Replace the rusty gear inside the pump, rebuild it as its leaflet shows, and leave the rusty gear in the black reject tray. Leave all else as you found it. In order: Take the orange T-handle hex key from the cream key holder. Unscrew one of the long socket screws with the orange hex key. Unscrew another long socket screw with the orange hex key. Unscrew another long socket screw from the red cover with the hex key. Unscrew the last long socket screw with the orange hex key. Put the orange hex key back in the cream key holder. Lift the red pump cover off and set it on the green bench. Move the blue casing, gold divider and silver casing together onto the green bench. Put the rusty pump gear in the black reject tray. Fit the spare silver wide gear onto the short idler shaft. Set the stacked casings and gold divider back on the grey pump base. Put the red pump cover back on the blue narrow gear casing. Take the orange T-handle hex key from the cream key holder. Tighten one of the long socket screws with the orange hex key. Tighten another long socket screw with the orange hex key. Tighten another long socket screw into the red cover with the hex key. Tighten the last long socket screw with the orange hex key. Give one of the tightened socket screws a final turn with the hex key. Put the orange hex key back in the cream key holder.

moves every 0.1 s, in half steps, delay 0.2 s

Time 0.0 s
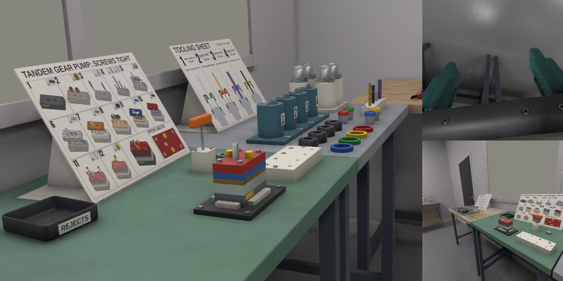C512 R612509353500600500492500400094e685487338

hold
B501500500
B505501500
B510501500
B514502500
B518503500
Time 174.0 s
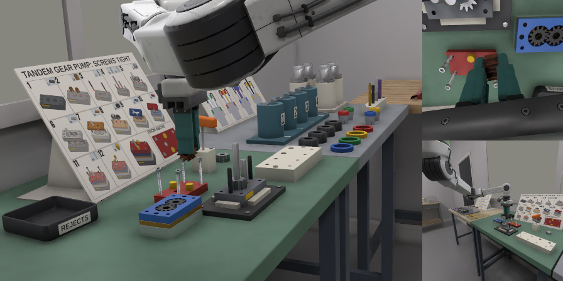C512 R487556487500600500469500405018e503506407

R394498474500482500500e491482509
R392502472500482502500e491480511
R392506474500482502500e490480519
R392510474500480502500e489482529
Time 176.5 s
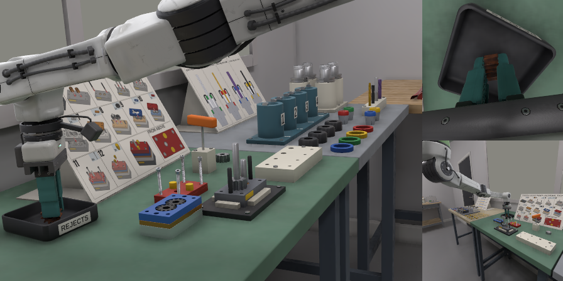C512 R429578473500600500504500400018e499501433

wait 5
R500498502500500500534
hold
hold
hold
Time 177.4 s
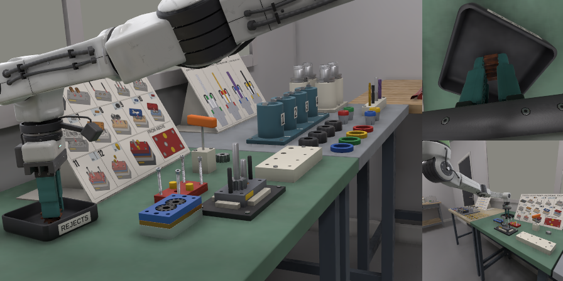C512 R429578474500600500504500400018e499501433

hold
hold
hold
hold
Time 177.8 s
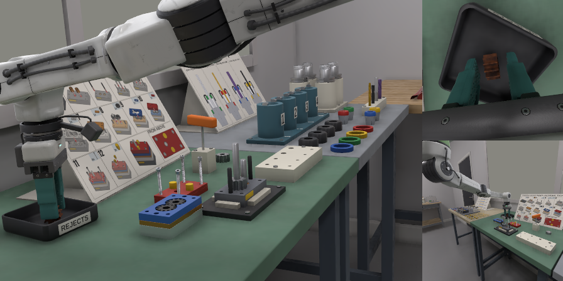C512 R428578474500600500504500400043e499501434

hold
hold
R502486500
R502462500
R500432498
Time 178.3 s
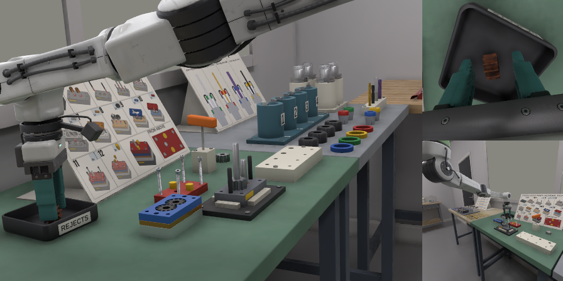C512 R429578474500600500504500400052e498501433

R500408500
R505398506
R509400511500498500500
R523420530500492500500e491466491
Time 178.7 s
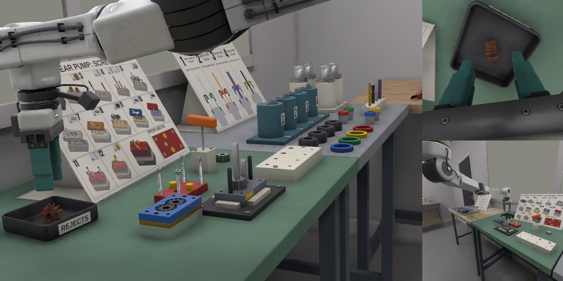C512 R429562474500600500504500400052e497497428

R544450553500486498500e496478500
R561476576500482498500e500498514
R568492585500480500500
R568498587500480500500
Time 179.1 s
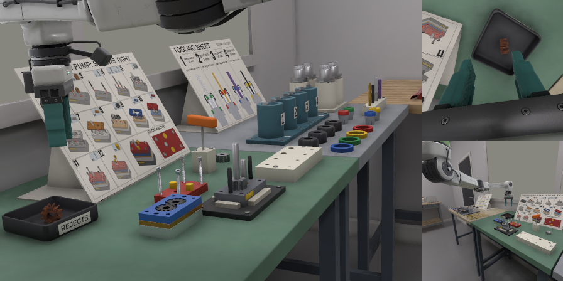C512 R435548482500600500512500401052e495490425

R570500587500480498500
R570500587500478498500
R570500589500478500500
R570500589500478500500e508504553
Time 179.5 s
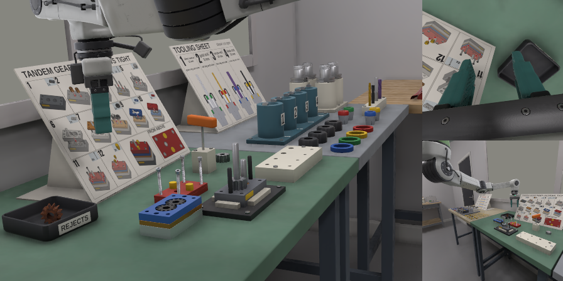C512 R450547501500600500527499404052e496493431

R570500587500480500500e509498557
R570498587502480500500
R570500587502478500500
R570500587500478500500
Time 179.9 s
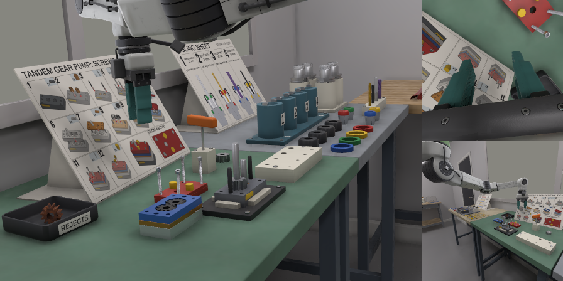C512 R465547519500600499542499409052e498494443

R570500589500480500500
R568500587500480500500
R568500587500478500500e531490575
R570498587502478500500e533486575
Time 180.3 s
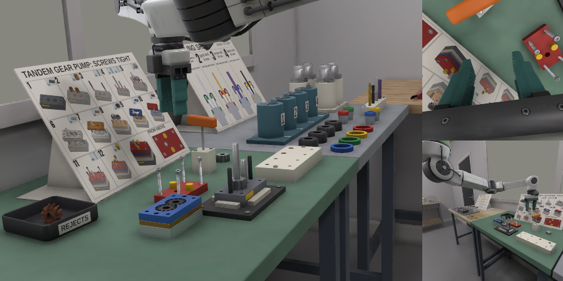C512 R480547538500600499556499417052e502495457

R570498587502480500500
R566506583500480500500
R561516576500482502500
R547538555500488502500
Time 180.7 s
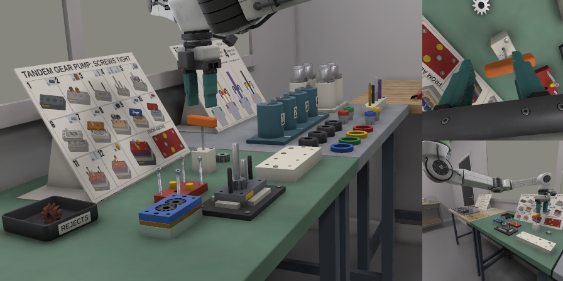C512 R495547557501600500568499427052e510493474

R525568529500492500500
R510576513
R502560504
R500536500
